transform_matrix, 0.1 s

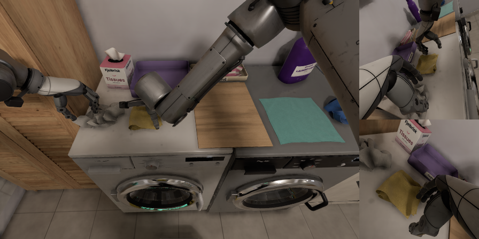R 570 93 55, -7 -2 -100, 99 11 -7, 60, tips 12 13 134, 25 89 136, 7 88 135, -11 89 132. L 522 315 138, 0 0 -100, -62 79 0, 49, tips 13 -19 134, 25 -83 136, 7 -83 135, -11 -84 131. Base. Head 0 49. Camera 133 3 552, 66 0 -75, 0 -100 0
right matrix: -0.112 0.991 -0.069 0.570 0.994 0.111 -0.023 0.093 -0.015 -0.071 -0.997 0.055; gripper: 0.060; thumb: 0.012 0.013 0.134; index: 0.025 0.089 0.136; middle: 0.007 0.088 0.135; ring: -0.011 0.089 0.132
left matrix: -0.785 -0.619 0.002 0.522 -0.619 0.785 -0.001 0.315 -0.001 -0.002 -1.000 0.138; gripper: 0.049; thumb: 0.013 -0.019 0.134; index: 0.025 -0.083 0.136; middle: 0.007 -0.083 0.135; ring: -0.011 -0.084 0.131
base: 0.000 0.000 0.000
head: 0.000 0.851

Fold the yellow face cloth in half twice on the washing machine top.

right matrix: -0.257 0.966 -0.033 0.588 0.966 0.257 -0.005 0.097 0.003 -0.033 -0.999 0.050; gripper: 0.059
